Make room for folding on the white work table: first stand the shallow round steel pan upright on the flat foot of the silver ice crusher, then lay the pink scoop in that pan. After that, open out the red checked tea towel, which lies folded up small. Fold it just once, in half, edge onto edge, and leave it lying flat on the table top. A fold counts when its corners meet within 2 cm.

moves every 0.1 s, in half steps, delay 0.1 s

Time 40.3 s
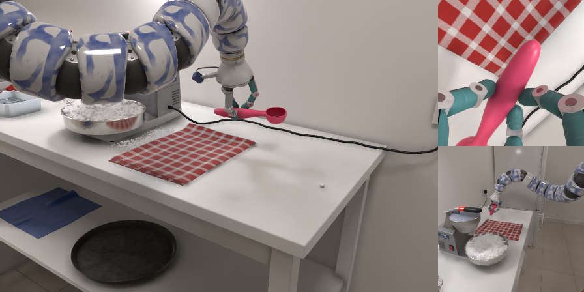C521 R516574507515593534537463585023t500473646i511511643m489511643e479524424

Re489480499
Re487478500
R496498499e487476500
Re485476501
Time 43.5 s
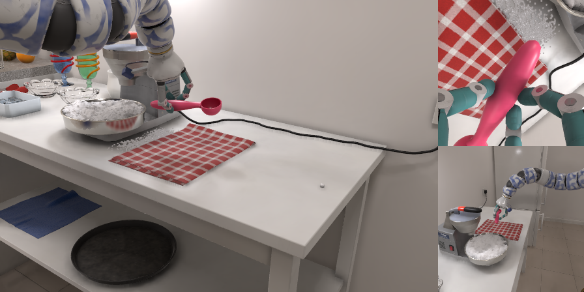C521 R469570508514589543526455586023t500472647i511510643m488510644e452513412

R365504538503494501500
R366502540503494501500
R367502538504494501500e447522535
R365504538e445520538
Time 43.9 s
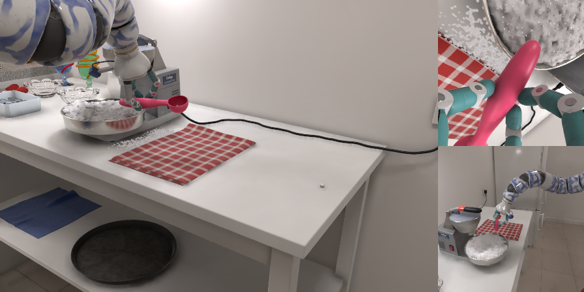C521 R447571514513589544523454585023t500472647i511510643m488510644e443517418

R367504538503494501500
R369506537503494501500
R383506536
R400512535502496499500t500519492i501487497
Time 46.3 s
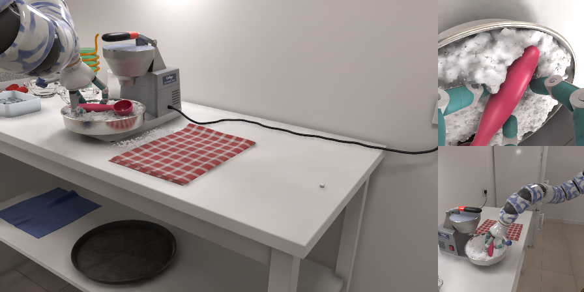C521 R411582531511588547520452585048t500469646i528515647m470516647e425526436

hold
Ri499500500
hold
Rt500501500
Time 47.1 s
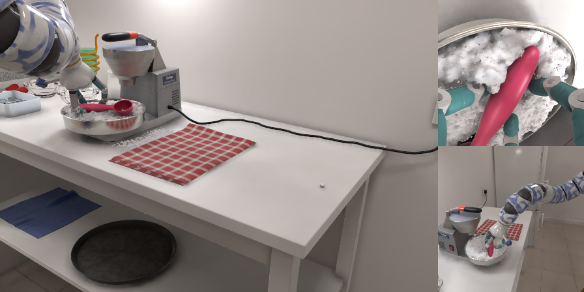C521 R411582531511588547520452585045t500470647i526515647m473515647e425526436

R498500501
hold
Rt500500499
R496500501
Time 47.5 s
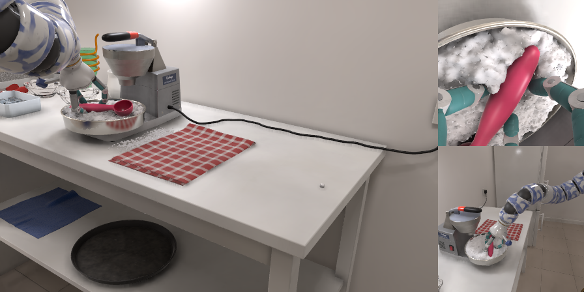C521 R412582531511588547520452585045t500470647i526515647m473515647e425526436

hold
hold
hold
hold
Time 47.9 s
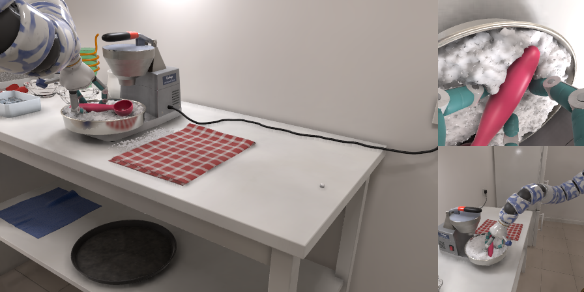C521 R411582531511588547520452585045t500470646i526515647m473515647e425526436

Rt500500501
R497498499t500497501i503501500m498501500
R501486491t500483501i513507500m488507500
R505468479t500468499i523513500m477513500
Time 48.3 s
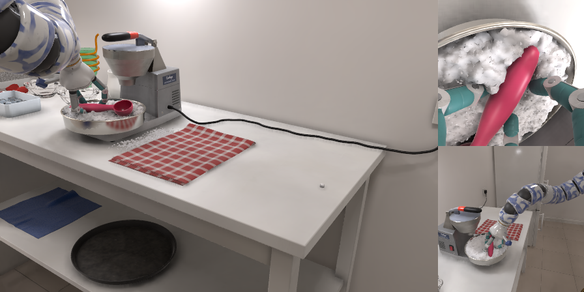C521 R412581530511588547520452585062t500460647i533519647m467519647e425526436

R514450466500502500500t500454496i530517500m470517500
R523442456501504502500t500459492i524514499m476514499
R537450455497510503500t500485498
R553466458494516506500t500505502
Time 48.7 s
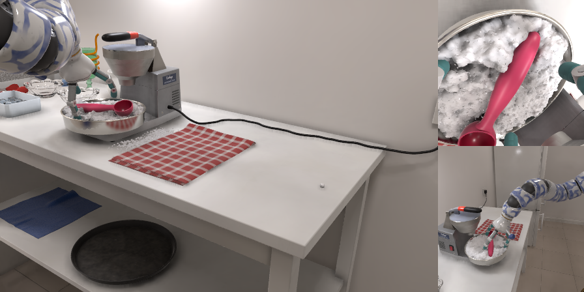C521 R415573524512588547522452585129t500420643i559534647m441534647e428523430

R565486461490524508500t500509504
R571496467491528510500t500507502e518498485
R572502469490528508500
R572506471490528508500
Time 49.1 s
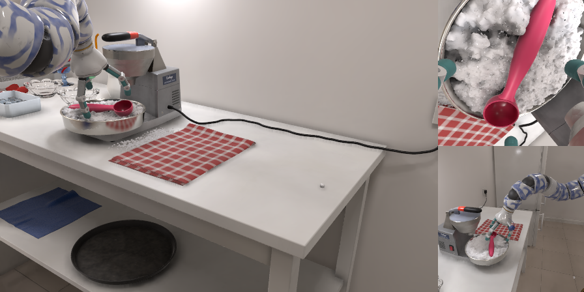C521 R428572518514591539538458583125t500429646i561535646m439535646e430522427

R572506471490528508500
R571508471491530510500
R570508469491530510500
R572508469490530508500e528494497
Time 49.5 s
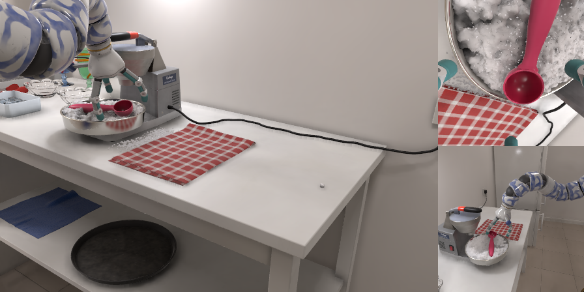C521 R439573514514593533551464578125t500429646i561535646m439535646e433523426

R572508469490528508500e549480496
R572506471490528508500e566464496
R573506473490528508500e576454495
R573504473491530510500e570458495
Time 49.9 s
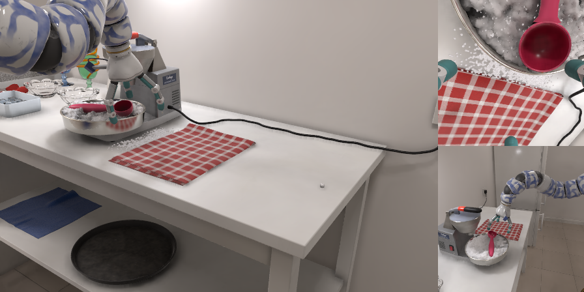C521 R451575508514596526565471571125t500429646i561535646m439535646e442519425

R572504471491530510500e556470497
R572504469490530508500e542482498
R570508469490528508500e539484501
R567508475490528508500e543478502
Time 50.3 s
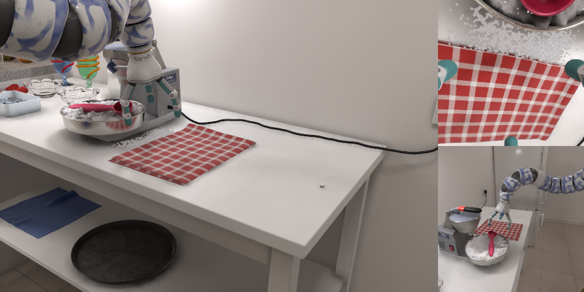C521 R463576503512598518577479560125t500429646i561535646m439535646e450515425

R562512478490528508500e541480507
R555516481491528510500e534490512
R546524486491528510500e521502518
R537528491491528510500e514508523
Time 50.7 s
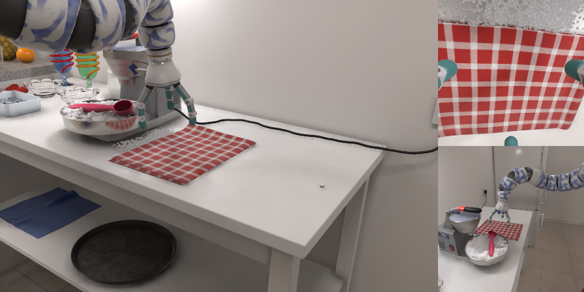C521 R474580500509599511588487546125t500429646i561535646m439535646e456513427

R533534493491528510500e512510528
R532536495490530508500
R531534498490528508500
R528536497490528508500
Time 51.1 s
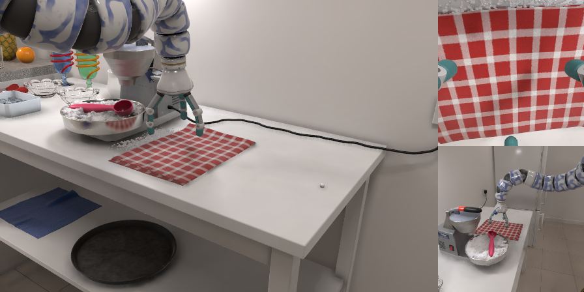C521 R479585499504600505594494534125t500429646i561535646m439535646e458514432

R526532495492526507500
R521530495494522506500
R514520497496516506500
hold
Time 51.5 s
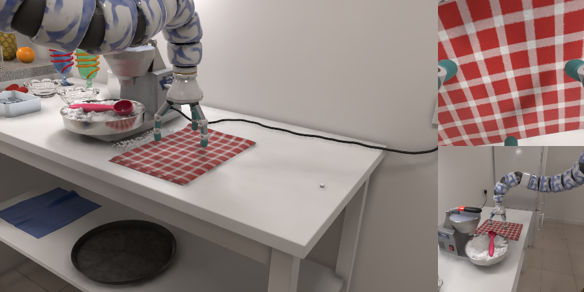C521 R483590498500600500598500521125t500429646i561535646m439535646e459516437

R502502499
hold
hold
hold
R498512501
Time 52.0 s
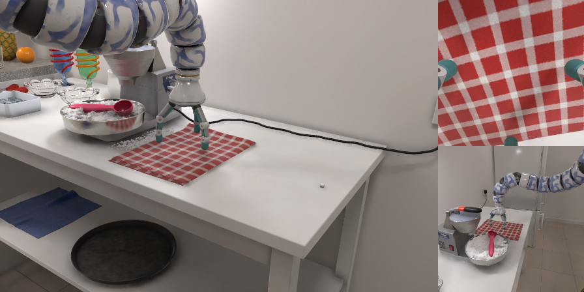C521 R483591498500600500598500520125t500429646i561535646m439535646e459516437

R498526501
R497536499
R496536499
R496526499
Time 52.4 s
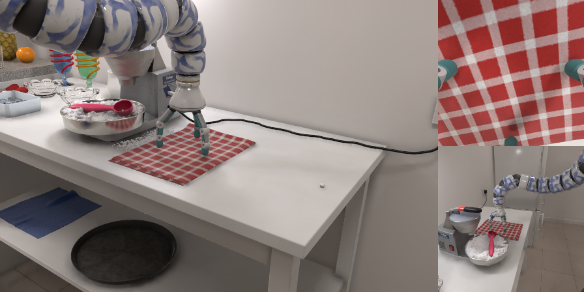C521 R483596499499600500598501520125t500429646i561535646m439535646e458518438

hold
hold
hold
R506500494500492500500
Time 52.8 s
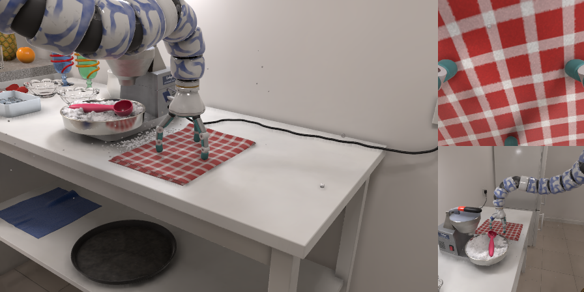C521 R483598499500600500598500520126t500429646i561535646m439535646e458519438

R514500487500484500500
R524500479500476500500i499500501
R531500472500468500500
R534500469500464500500
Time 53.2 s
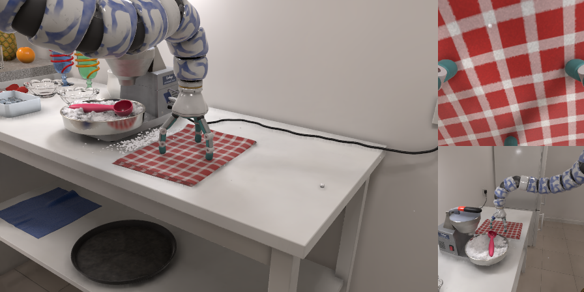C521 R487598496500600500595500531126t500430646i562535647m439535646e459518436

R533500467500462500500
R535500467500464500500
R535500467500464500500t500500501
R537500466500462500500m500500501
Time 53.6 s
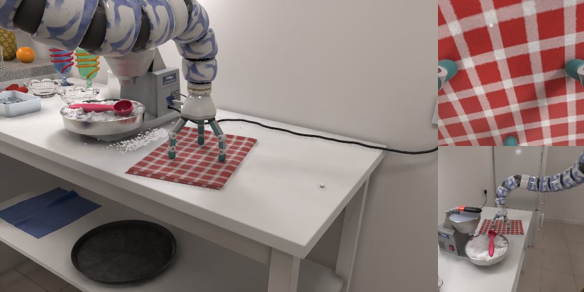C521 R492598491500600500587500550126t500430647i562536647m439535646e463517433

R537500466500462500500
R535500467500462500500
R535502467499462498500m500501500
R536502464499462498500
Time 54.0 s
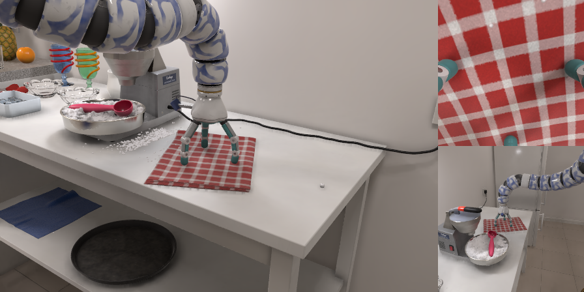C521 R500598485500600500573500569125t500429647i561536647m439535647e465515430

R535502460500462500500t500500499
R537500453500462500500i498499500
R537502447500462500500
R535500443500462500500m499501499
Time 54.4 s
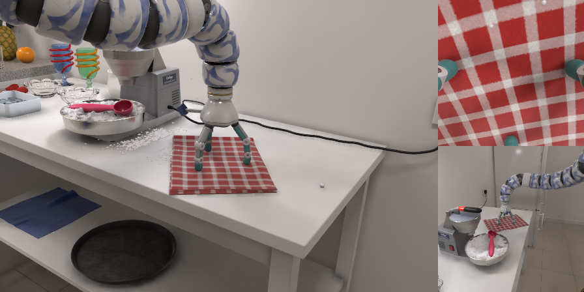C521 R505598480500600500559500581125t500430646i561535647m439535647e468514426

R537500441498462501500i499499500
R537500441498462501500
R537500443500462500500m499500500
R537500443500462500500t500499500e516488467
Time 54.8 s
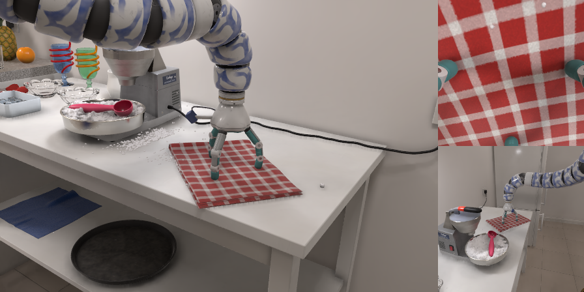C521 R511598470500600500540500592125t500430646i561535646m439536646e471512420

R537500441499462498500e514488468
R537500441499462498500m500499500e513494470
R537500441499462498500e510502469
R537500441500462500500e511504471
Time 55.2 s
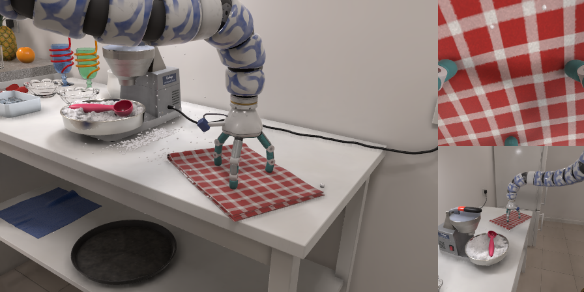C521 R518598461500600500520500598126t500429646i561535646m439535646e473511415

R535500441500462500500t500500501
R537500441500462500500
R539500440499462498500
R537500443499462498500
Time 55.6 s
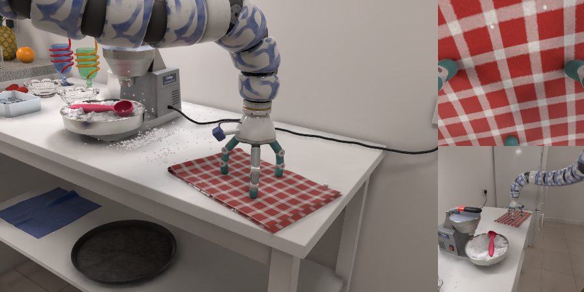C521 R524598452500600500498500600125t500429647i561535646m439535646e475510410

R536500445500464500500
R530500453500470500500i500499501
R523500462500476500500
R512500475499484498500t500500499
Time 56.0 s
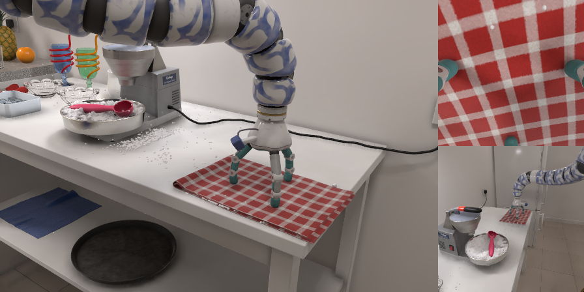C521 R530598444500600500481500598126t500430647i561536647m439535646e477509408

hold
hold
Rt500499500m500499501
R496500501500500500500i499498500
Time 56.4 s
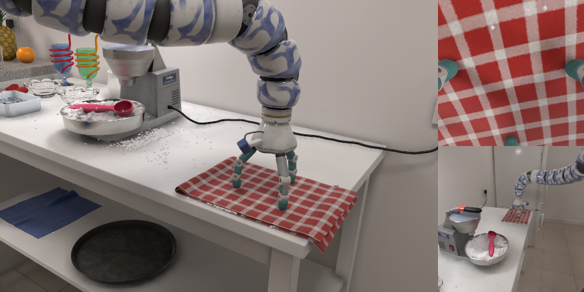C521 R531598442500600500477500597126t500429646i562536647m439535647e477509407

hold
hold
Rt500501500i499498500
Rm499500500
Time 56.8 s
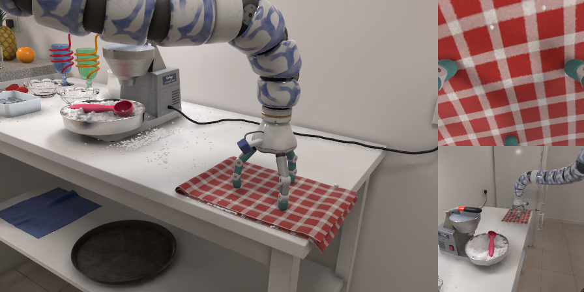C521 R531598442500600500477500597125t500429646i561535647m439535647e477509407

hold
Ri499499500
Rm500500499
hold
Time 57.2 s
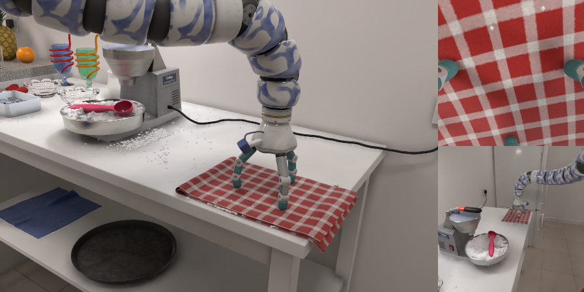C521 R531598442500600500477500597125t500430646i561535646m439535647e477509407

Rt500501500i497499500
R496492501t500512500i489494500m510494500
R496480499i489494500m511494500e499502492
R499468498t500510500i489494500m511494500e502498489
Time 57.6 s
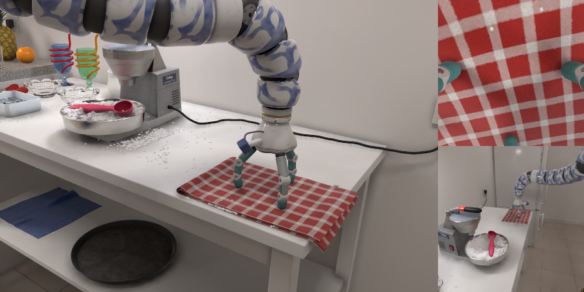C521 R531597443500600500477500597107t500439647i553530646m446531646e477509406

R502462495500502500500t500505500i489494500m511494500
R512464492500504500500t500503500i489494500m511494500
R518470485500508500500t500505500i489494500m511494500
R525480481500510500500t500507500i490494500m511494500
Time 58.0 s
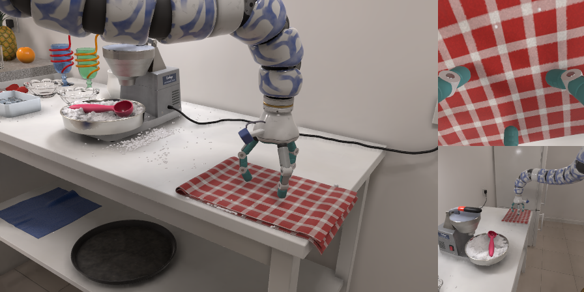C521 R533592442500600500479500598084t500445647i540523646m459524646e478508405

R528484478500512500500t500509500i490494500m510494500
R530488477500512500500t500510500i491495500m509494500
R533488478500514500500t500512500i496498500m504497500
R532490476500514500500t500512500i497498500m504498500
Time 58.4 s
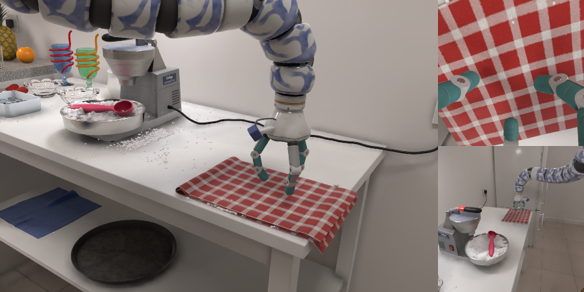C521 R538590438500600500485500599059t500457647i530517646m469518646e481506406

R530490477499514498500t500501500i498499500m502499500
R529490475499512498500t500513496i480488493m520488493
R530490477499512498500t500504500i499500500m501500500
R530490477499512498500t500512497i490494496m510494496
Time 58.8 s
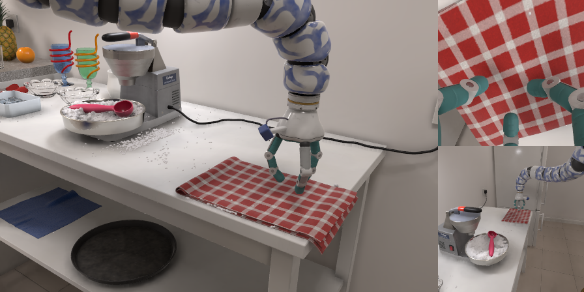C521 R543588434500600500493500600035t500469645i519511644m480511644e484504407

R531490479500512500500t500498502i509505503m491505503
R531490479500512500500
R533490478499512498500
R530490477499514498500
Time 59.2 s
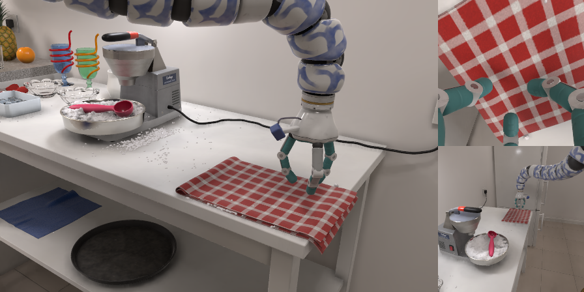C521 R550587430500600500501500600048t500467647i527516646m472516646e487501410

R529490475499514498500
R523490481
hold
hold
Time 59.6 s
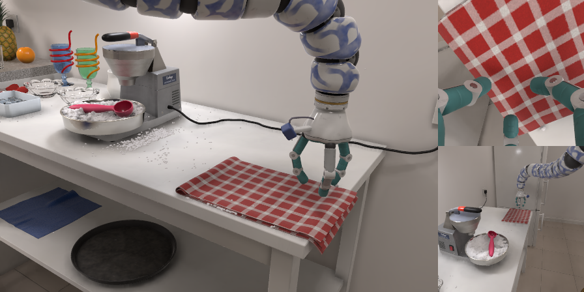C521 R554586428500600501506499600049t500467647i528516647m472516647e490499412

R497498497498502501500
hold
hold
hold
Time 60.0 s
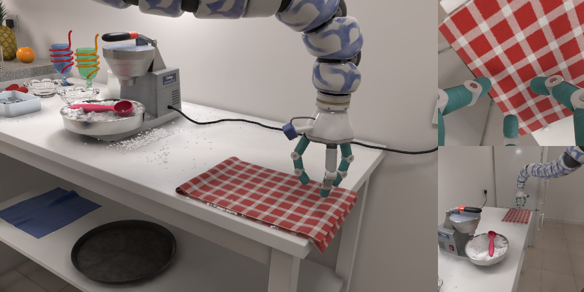C521 R553586427500600500506500600049t500467647i528516647m472516647e490499413

hold
hold
R497496499
hold
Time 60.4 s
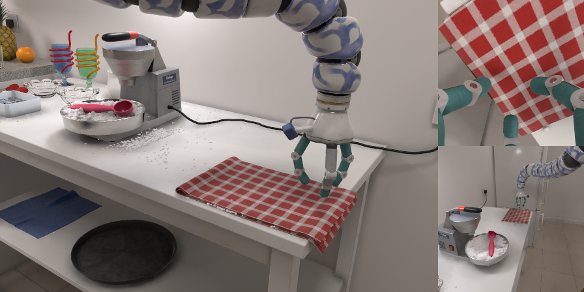C521 R553586427500600500506500600049t500467647i528516647m472516647e490499413

R497496497
hold
hold
hold
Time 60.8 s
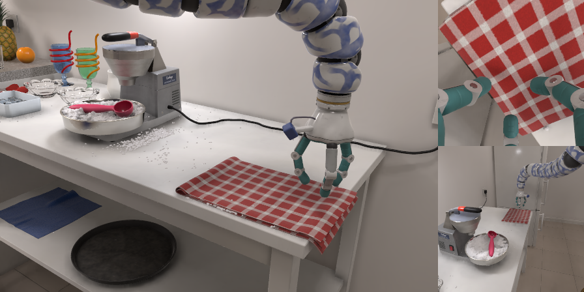C521 R553586427500600500506500600049t500467647i528516647m472516647e490499412

hold
R499516498
R503534497
R503544497
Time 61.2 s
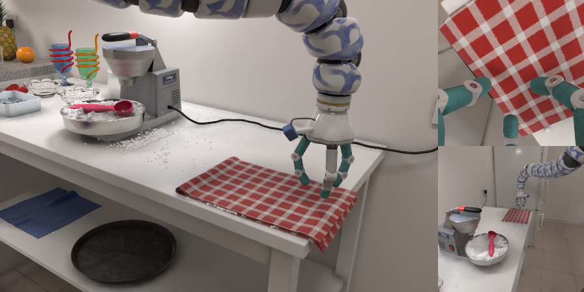C521 R554590426499600500507500600049t500467647i528516647m472516647e491500414

R502542499e509510533
R500538500
R497534499
R496522499
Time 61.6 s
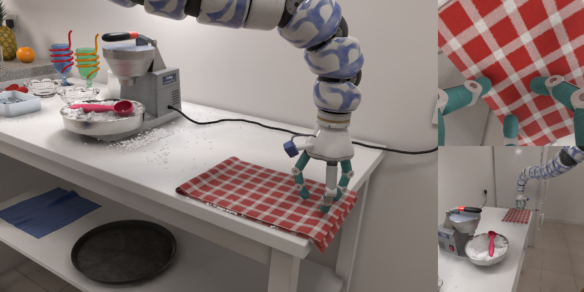C521 R554596426500600500507500600049t500467647i528516647m472516647e492501418

R496512499
hold
hold
Rt500505500i496498500m504498500
